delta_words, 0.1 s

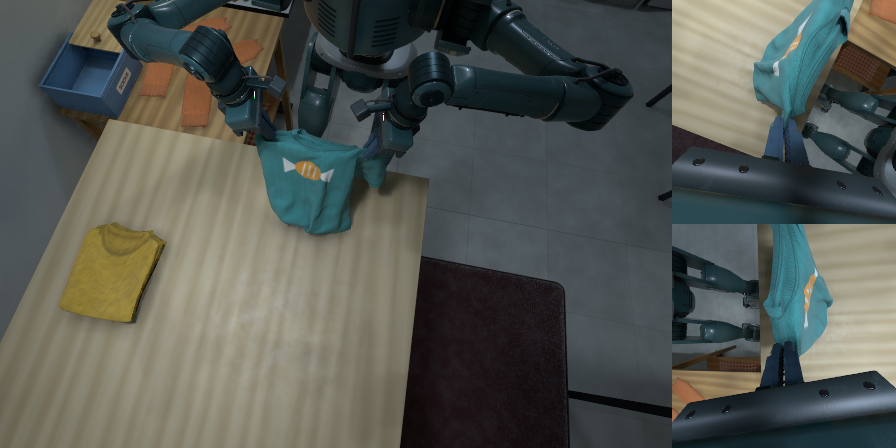R -112 619 418, 32 95 1, 2 1 -100, 4. L 92 619 379, -31 95 0, -2 0 100, 5. Base. Camera 884, 4 94 33, 100 -4 0

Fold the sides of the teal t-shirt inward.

R left 2 up 15 near 2 tipaway 0 close 4 L up 15 near 1 tipright 1 close 1 B500500500
